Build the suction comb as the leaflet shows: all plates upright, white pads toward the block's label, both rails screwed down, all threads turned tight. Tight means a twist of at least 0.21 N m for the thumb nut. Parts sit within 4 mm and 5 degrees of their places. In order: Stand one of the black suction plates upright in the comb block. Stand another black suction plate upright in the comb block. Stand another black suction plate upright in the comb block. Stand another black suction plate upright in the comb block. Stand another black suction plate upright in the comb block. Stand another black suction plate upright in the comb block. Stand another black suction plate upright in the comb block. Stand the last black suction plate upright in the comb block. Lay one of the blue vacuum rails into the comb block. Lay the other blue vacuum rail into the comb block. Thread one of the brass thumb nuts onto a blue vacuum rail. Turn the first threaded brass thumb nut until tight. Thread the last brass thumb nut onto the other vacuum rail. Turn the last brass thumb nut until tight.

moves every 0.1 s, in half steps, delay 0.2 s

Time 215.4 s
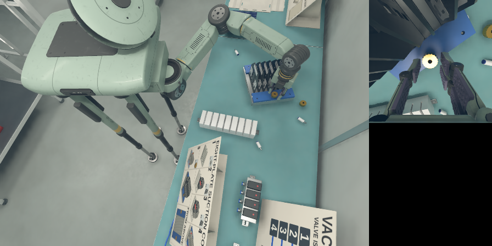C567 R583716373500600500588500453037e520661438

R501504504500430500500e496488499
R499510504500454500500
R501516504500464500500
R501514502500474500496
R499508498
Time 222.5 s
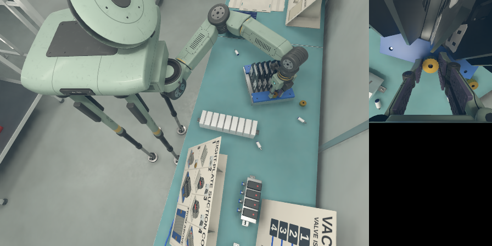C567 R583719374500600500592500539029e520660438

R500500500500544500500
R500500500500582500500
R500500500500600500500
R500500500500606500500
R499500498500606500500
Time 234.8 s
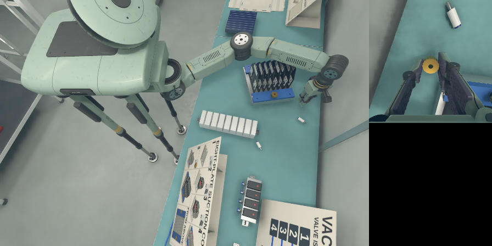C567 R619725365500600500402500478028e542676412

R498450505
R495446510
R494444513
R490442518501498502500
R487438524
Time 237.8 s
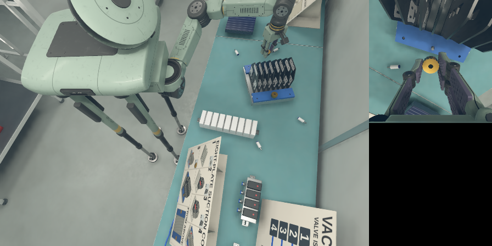C567 R580704427500600500408500462028e497665456

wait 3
R499498498 B500501500
B500502500
R499500496 B500502500
R498500494 B501502500
R497500492 B501503500
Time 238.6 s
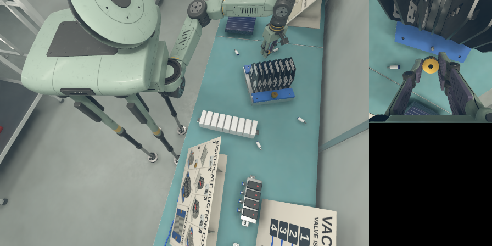C567 R580704427500600500408500462028e497665457

R497500492 B501504500
R497500492 B501505500
R497498491 B501505500
R496500489 B501505500
R496500489 B501505500
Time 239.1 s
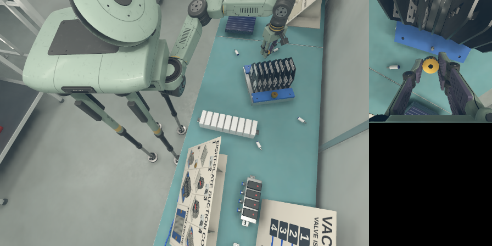C567 R580705427500600500408500462028e498665458

R496498489 B502506500
R495500487 B502507500
R495500487 B502508500
R495500485 B502508500
R494498483 B502509500
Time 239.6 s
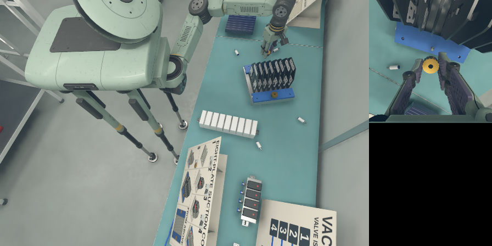C567 R580705426500600500408500462028e499664461

R495500480 B502509500
R496500482 B502509500
R493498481 B502510500
R493498479 B502510500
R493500479 B502511500
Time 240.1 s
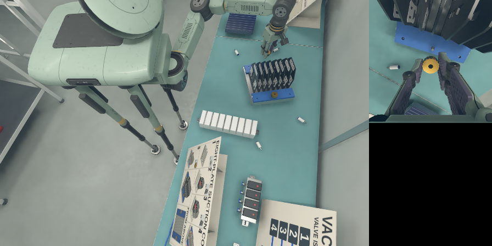C567 R580705426500600500408500462028e501664465

R493500479 B503511500
R492498477 B503512500
R492500477 B503512500
R492500477 B503512500
R491498475 B503513500
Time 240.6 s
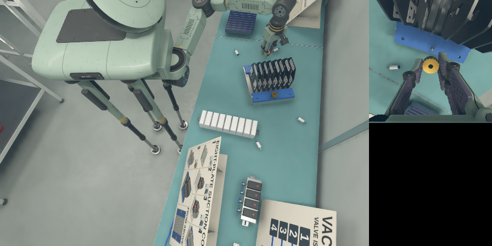C567 R580705426500600500408500462028e503663471

R493498473 B503514500
R491500474 B503514500
R490500472 B503514500
R490500472 B503514500
R490500472 B504515500
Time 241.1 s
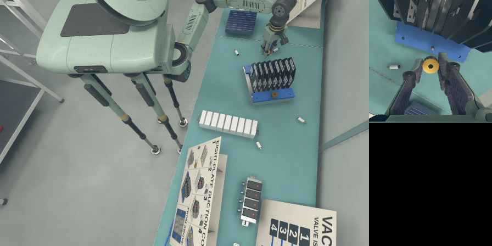C567 R580705427500600500408500462028e507662476

R490500472 B504515500
R492500471 B504515500
R491500469 B503515500
R489498468 B503516500
R489498468 B504516500
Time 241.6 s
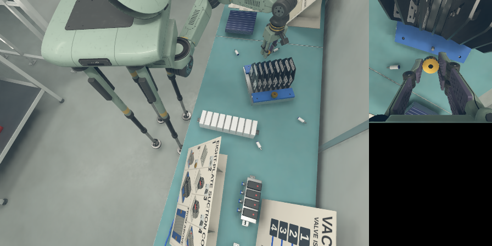C567 R580705426500600500408500461028e511661482

R489498468 B504517500
R489500468 B504517500
R489500468 B504517500
R489500468498500501500 B504517500
R491500467 B504517500
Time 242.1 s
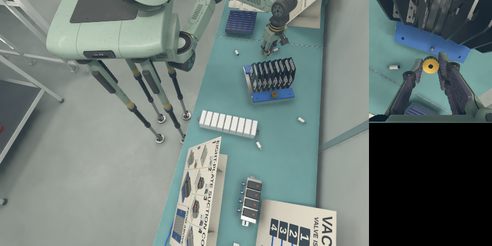C567 R580705426500600500408500462028e516659489

R489498468 B504517500
R488498466 B504517500
R488500466 B504517500
R488500466 B504517500
R490500465 B504517500
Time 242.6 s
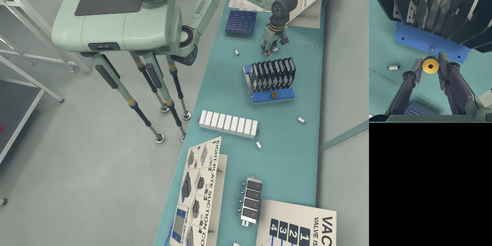C567 R580705426500600500408500461028e522658495

R490500465 B504518500
R489500468 B504518500
R487498464 B504518500
R488498466 B504517500
R488500466 B504517500
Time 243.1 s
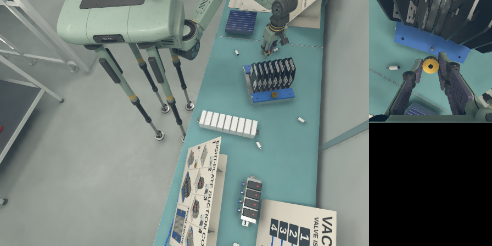C567 R580705426500600500408500461028e529656500

R488500466 B504518500
R488500466 B504518500
R489500468 B504518500
R491500467 B504517500
R490498465 B504517500
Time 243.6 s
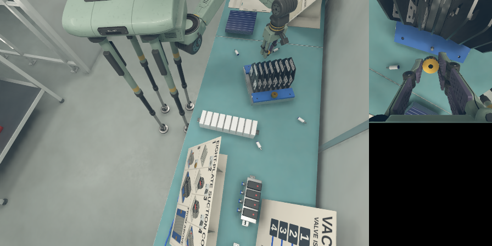C567 R580705426500600500408500462028e536654505

R489498468 B504517500
R489500468 B504517500
R489500468 B504517500
R489500468 B504516500
R488500466 B504516500
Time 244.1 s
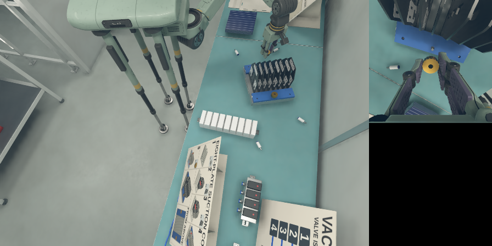C567 R580705427500600500408500462028e543652509

R489500470 B504516500
R489500470 B504516500
R490498472 B504516500
R489498470 B503515500
R491500469 B503515500
